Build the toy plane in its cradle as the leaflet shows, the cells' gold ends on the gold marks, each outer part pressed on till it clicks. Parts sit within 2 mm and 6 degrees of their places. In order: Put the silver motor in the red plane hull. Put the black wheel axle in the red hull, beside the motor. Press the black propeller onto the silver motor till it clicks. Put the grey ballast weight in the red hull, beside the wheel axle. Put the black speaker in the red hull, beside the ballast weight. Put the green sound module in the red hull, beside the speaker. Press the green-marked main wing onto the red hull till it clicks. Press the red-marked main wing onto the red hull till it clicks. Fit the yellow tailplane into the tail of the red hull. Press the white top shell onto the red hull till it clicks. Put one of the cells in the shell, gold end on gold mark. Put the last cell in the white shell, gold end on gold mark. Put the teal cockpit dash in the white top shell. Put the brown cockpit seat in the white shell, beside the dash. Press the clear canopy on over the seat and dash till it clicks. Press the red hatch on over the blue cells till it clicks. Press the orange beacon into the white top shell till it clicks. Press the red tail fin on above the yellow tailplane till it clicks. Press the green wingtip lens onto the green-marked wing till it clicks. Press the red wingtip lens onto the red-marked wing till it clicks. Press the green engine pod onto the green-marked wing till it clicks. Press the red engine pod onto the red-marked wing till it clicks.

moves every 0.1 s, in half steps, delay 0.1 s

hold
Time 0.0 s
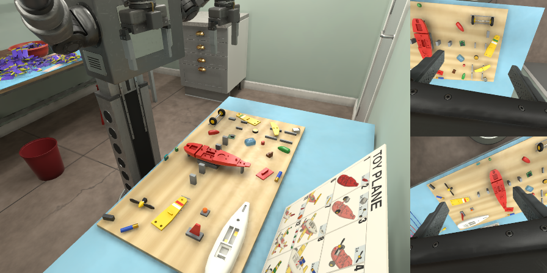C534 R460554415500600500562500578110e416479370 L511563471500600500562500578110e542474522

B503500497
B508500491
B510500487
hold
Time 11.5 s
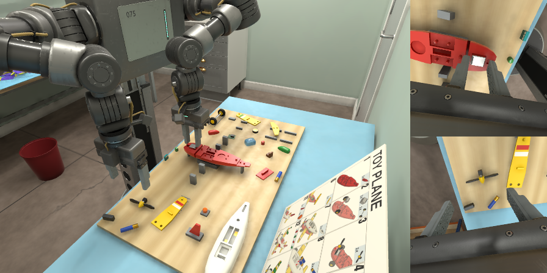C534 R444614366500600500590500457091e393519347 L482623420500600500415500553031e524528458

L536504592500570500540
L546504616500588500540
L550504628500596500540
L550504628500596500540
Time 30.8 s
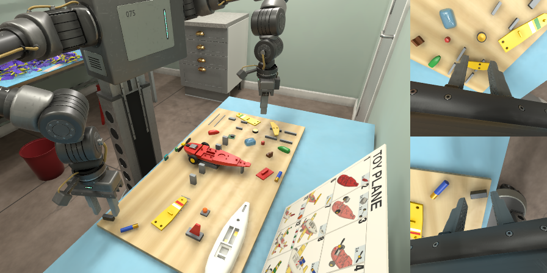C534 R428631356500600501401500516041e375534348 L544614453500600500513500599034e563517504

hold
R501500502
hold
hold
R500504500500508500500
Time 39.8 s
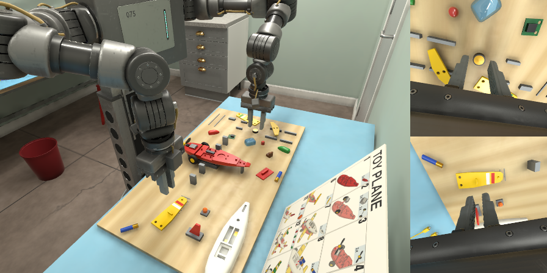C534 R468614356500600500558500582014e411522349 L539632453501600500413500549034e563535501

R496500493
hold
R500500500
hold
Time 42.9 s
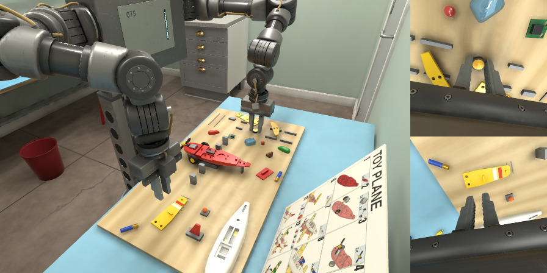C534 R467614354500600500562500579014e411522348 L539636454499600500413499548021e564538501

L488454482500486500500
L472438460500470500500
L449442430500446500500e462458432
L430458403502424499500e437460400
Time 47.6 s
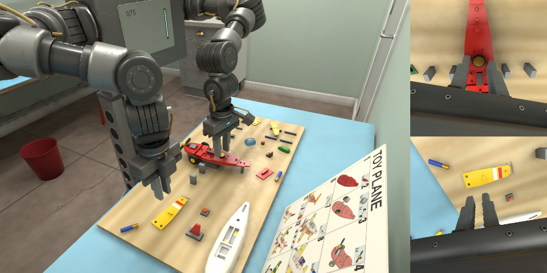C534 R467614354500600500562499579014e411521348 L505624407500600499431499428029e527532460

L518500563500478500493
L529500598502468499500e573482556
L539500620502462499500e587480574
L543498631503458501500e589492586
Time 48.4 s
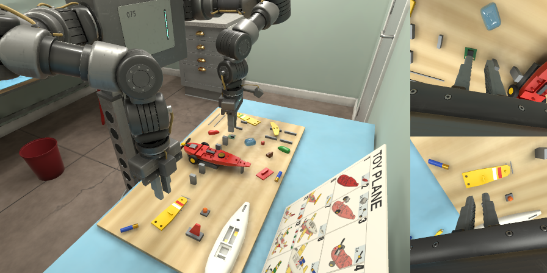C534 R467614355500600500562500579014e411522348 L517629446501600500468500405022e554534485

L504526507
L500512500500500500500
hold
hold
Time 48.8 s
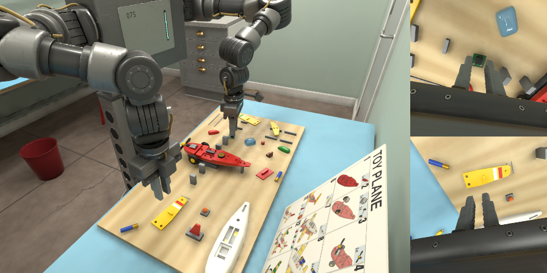C534 R467614354500600500562499579014e411522348 L517632446500600500469500405022e555536486

hold
L498506501
L496514500501502502500
L496520500501504502500
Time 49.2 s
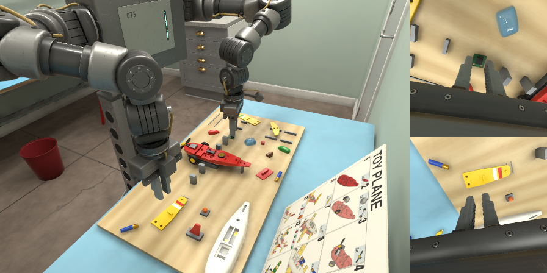C534 R467614354500600500562499579014e411522348 L517633447500600500469500405022e555537486

L499520498
L499514498
L500510500
L500504500
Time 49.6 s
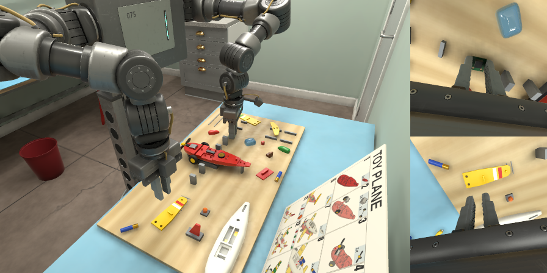C534 R467614354500600500562500579014e411522348 L517637446500600500468500405022e554540485

hold
hold
L500500500500500500484
hold
hold
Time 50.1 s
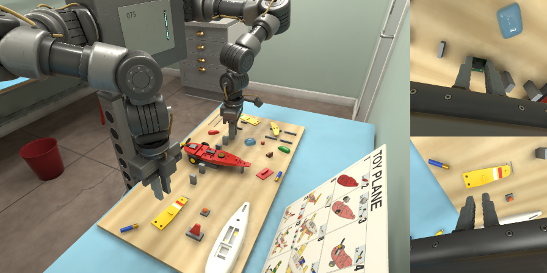C534 R467614354500600500562500579014e411522348 L517637446500600500468500405014e554540485

hold
hold
hold
L500486500
L500468496
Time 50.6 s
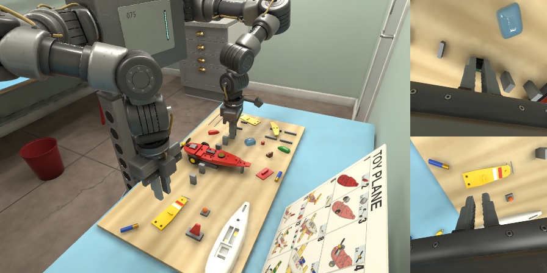C534 R467614354500600500562499579014e411522348 L517636446500600500468500405011e554540485

L495442473500502500500
L490428447500506500500e470428466
L486442414500510500500e450428445
L487470396500512500500
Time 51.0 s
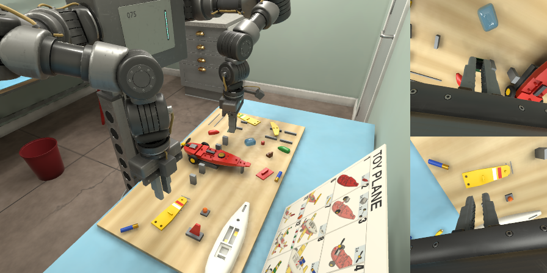C534 R467613355500600500562500579014e411522348 L515624436500600500464500407011e549527479

L487492387500514500500
L489500386499514498500
L487502391499512498500
L488500402497510499500
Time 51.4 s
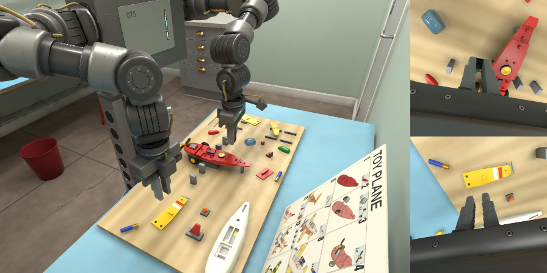C534 R467614354500600500562500579014e411522348 L513623413500600501455501411011e533528464

L491500432497508499500
L495500462
L500502484
hold
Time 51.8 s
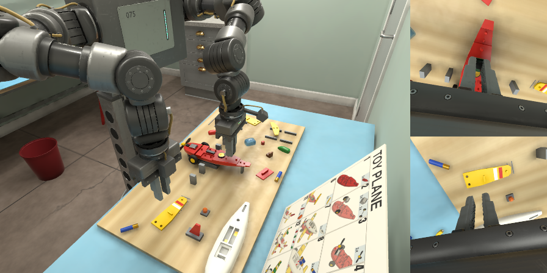C534 R467614354500600500562499579014e411522348 L511623402500600500452500412011e524529458

hold
hold
L498504501500502500500
L498510501503502501500
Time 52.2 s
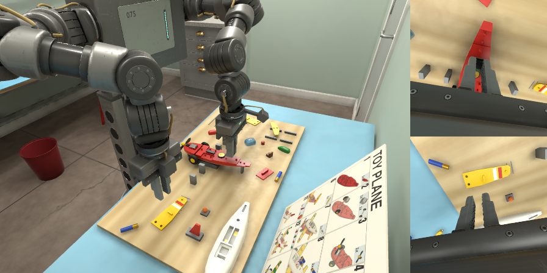C534 R467614354500600500562499579014e411522348 L511623402500600500452500412011e524530458

L500512500
L500510500
L500506500
hold
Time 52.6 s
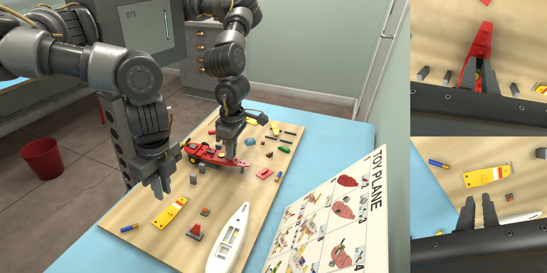C534 R467614354500600500562499579014e411522348 L511625402500600501451501413011e523531457

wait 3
L503500501
L503504501498500501500
L501508502
L498508501
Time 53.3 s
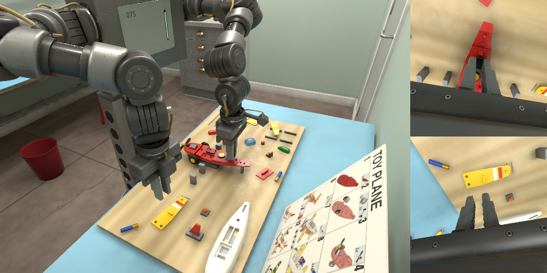C534 R467614354500600500562499579014e411522348 L512626402499600500451500413011e523532458

L500506500
L500504500
L500504500
L500506500
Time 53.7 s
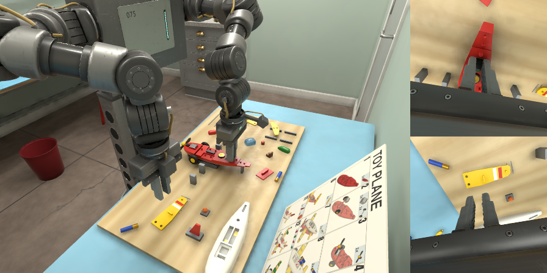C534 R467614354500600500562499579014e411522348 L512627402499600500451500413011e523533458

hold
L500504500
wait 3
L500504500500500500514
L500502500500500500509
L500496500
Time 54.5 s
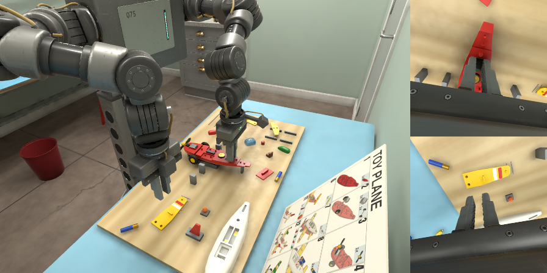C534 R467614354500600500562500579014e411522348 L512627402499600501451500413011e523533457

L500488500
L501478502
L501474506500498500500
L505482522500490500500
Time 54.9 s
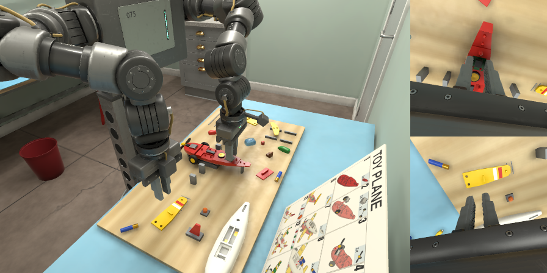C534 R467614354500600500562499579014e411522348 L512624402499600500452500413020e524530458

L512492544500478500494
L527500581500462500500
L537500612500446500500
L543504627500438500500e600490590
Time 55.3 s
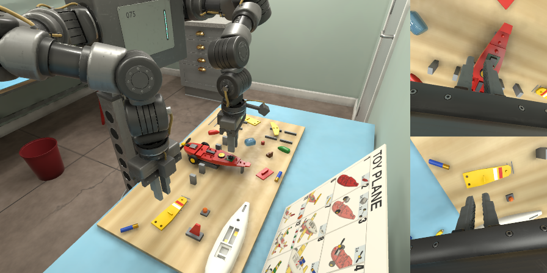C534 R467614354501600500562499579014e411522348 L515622414500600500470500405014e539530469

L543510631500436500500e587484592
L541516632502436499500
L540520630503436501500
L542522630501436502500
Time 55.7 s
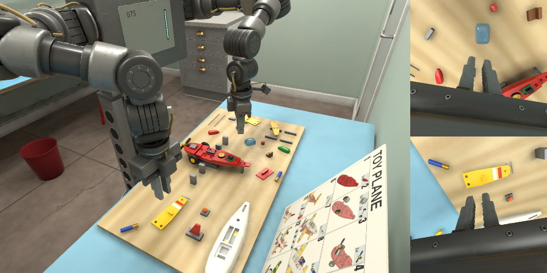C534 R467614354500600500562499579014e411522348 L524625441501600500516500401014e557530489

L543522631501438502500
L541520628502440499500e548516606
L537520616502444499500e539510604
L527516581502460499500
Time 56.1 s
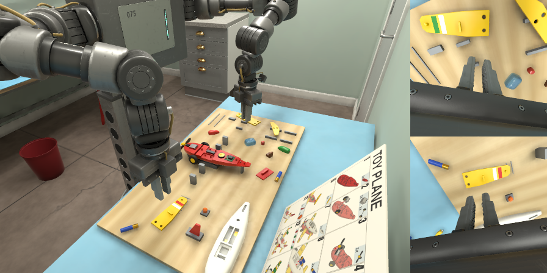C534 R467614355500600500562500579014e411522348 L533629468501600500557499418014e568533512

L515510544503478501500
L507504517
hold
hold
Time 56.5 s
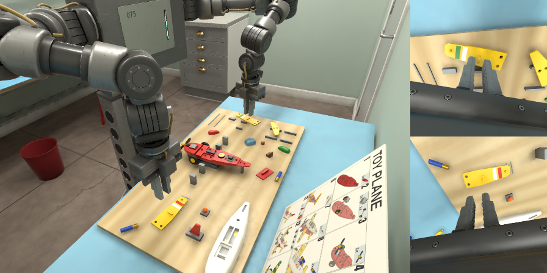C534 R467614354500600500562499579014e411522348 L536631476500600500568500427014e569535518

L500500500500500500500
L500502500
L499506498
L497512495498498501500
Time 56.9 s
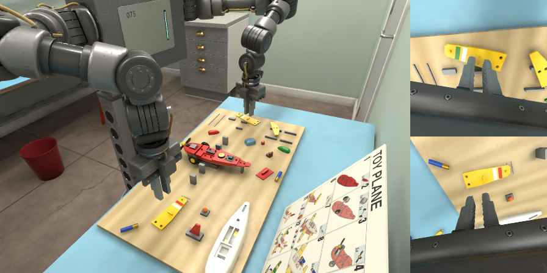C534 R467614354500600500562500579014e411522348 L536631476500600500568500427014e569535518

L500520496
L501524497
L500520500
L498512501
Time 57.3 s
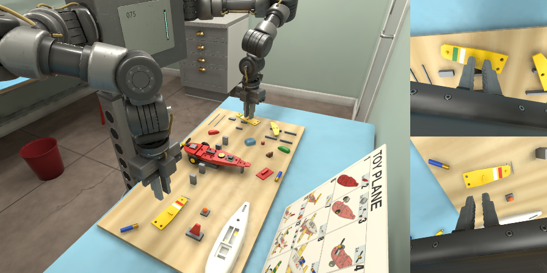C534 R467614354500600500562500579014e411522348 L535635476500600500569500428014e569539518

hold
hold
L500500500500500500486
hold
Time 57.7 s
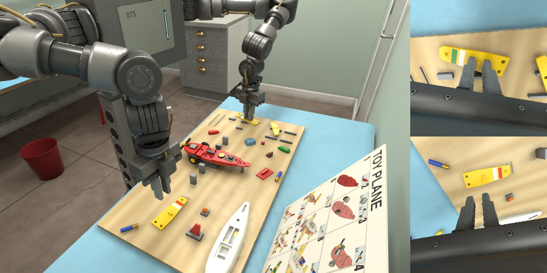C534 R467614354500600500562499579014e411522348 L535636476500600500569500428013e569539518

hold
hold
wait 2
L498476501
L496452497500502500500
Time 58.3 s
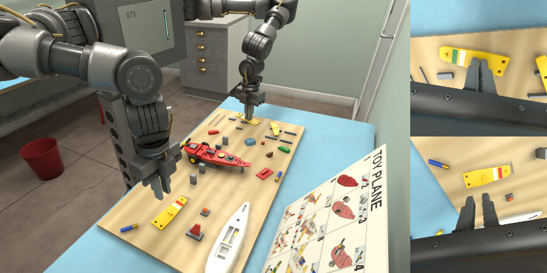C534 R467614354500600500562500579014e411522348 L535636476500600500569500428003e569538518

L487432480500512500500
L476430459502528499500
L456452430502548499500
L439484408500564500500e455480390
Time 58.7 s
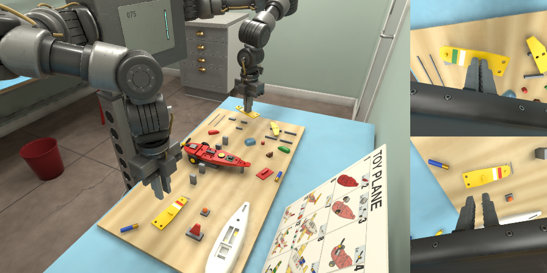C534 R467613355500600500562500579014e411522348 L532623470500600500559500419003e566529509

L429502393500576500500
L429502388499578498500
L426500387498578501500
L427498389498576501500
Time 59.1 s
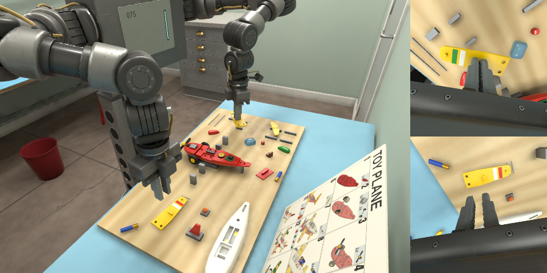C534 R467614354500600500562500579014e411522348 L518622448500600501509500400003e553528485

L432500394497574499500e419490407
L438500401497568499500
L456500430499548498500
L475500461500528500500
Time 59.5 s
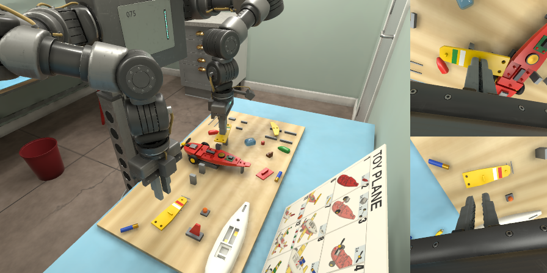C534 R467614354500600500562499579014e411522348 L504622426500600500459500409003e537526468

L492500486498512501500
hold
R501498502
L500500500
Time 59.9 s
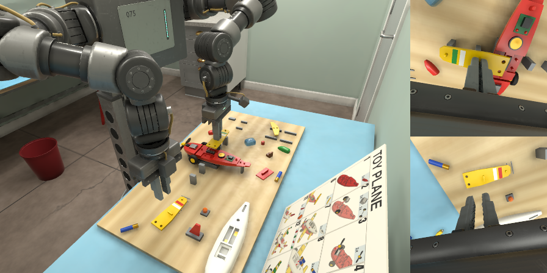C534 R467614355500600500562500579014e411521348 L502622423500600499452500413003e536526467

hold
L501504502502500499500
L504510503
L504512503
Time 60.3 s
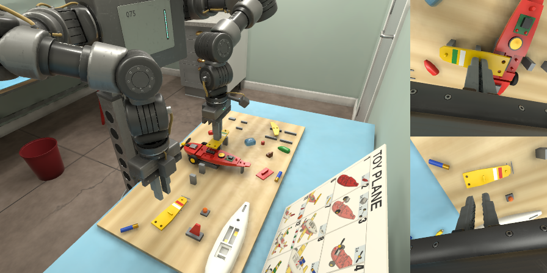C534 R467614354500600500562499579014e411521348 L502623423500600500452500412003e536527466

L503510501
L501506502
hold
hold
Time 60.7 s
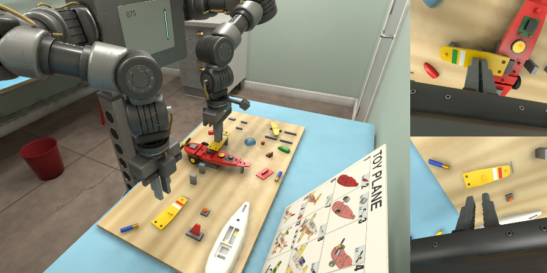C534 R467614354500600500562499579014e411521348 L503625424500600500452500412003e536528466

hold
hold
L498502501503502501500
L498504501
L498510501
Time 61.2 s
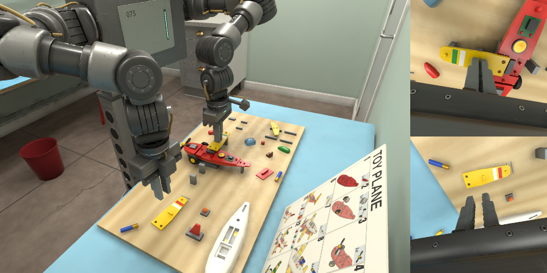C534 R467614354500600500562499579014e411521348 L502625424500600501451501413003e535528466

L500510500
L500510500
L500508500
L500506500
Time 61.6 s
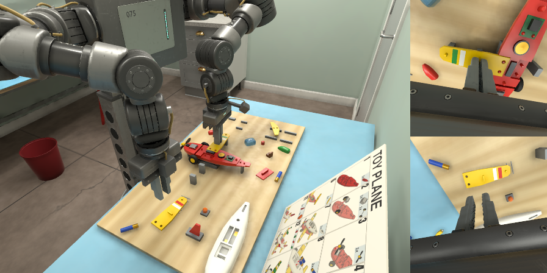C534 R467613354500600500562500579014e411521348 L502627424500600501451501413003e535530466

L500506500
L500506500
L500506500
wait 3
L500506500500500500514
R500502500 L500500500500500500508
R502514504 L500480500
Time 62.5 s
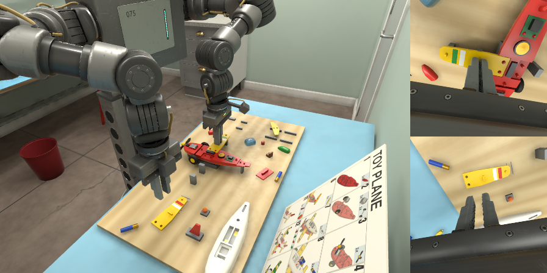C534 R467613355500600500562500579014e411522348 L502627424500600501451501413003e535530466

R503532510 L503456501500502500500
R504562516498502501500 L510434506500514500500
R504582520 L524432515500532500540
R504574516 L544454527500558500540
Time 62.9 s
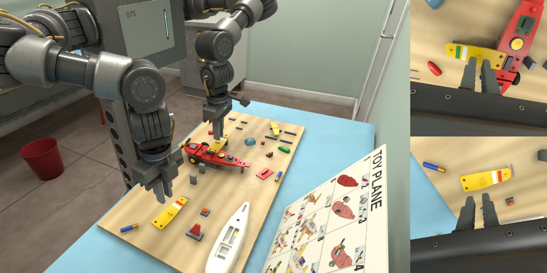C534 R467623357500600500562500578014e414529348 L504618424501600501445501416011e537521469

R505548509 L559482534500580500540
R503522505 L570496538501592502540
L572500537501594502540e532470544
L572500537500596500540e531470545
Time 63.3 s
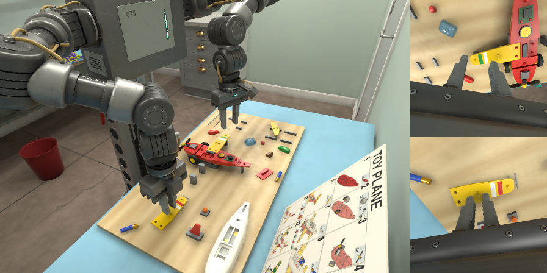C534 R468632359500600500562500578014e416533348 L516614431500600501408501460051e545514478

L568500538500594500540
L569498540500596500530
L571498539500596500500
L572500541500596500500
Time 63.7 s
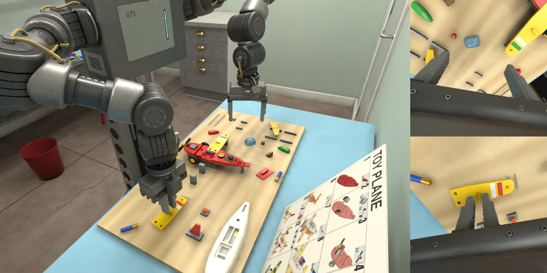C534 R468632359500600500562500578014e416533348 L531614439501600500404501527103e552510488

L572500541500596500500e534496555
L571500539500594500500e533504553
L571500539500594500500e534510555
L567500537500590500500e531514554
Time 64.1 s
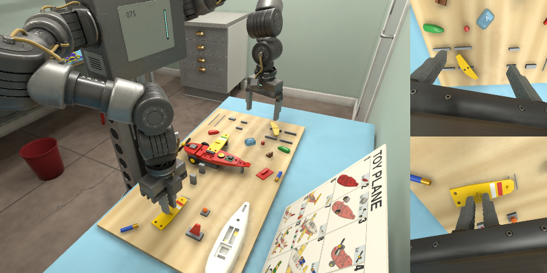C534 R468632359500600500562500578014e416533348 L546614448500600500443501582103e558510499

L559498534500584500500e525512548
L541498526502560499500e513504529
L523498513502534499500
L509500504500514500500
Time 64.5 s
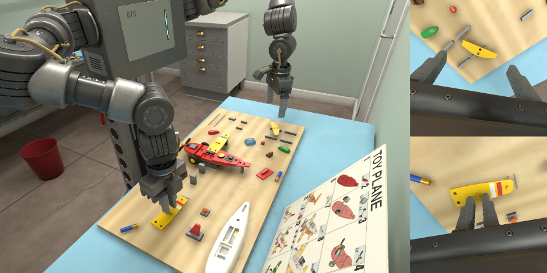C534 R468631359500600500562500578014e416533348 L556613454500600500491500600103e562511506

L503498501500504500500
hold
hold
R498504501
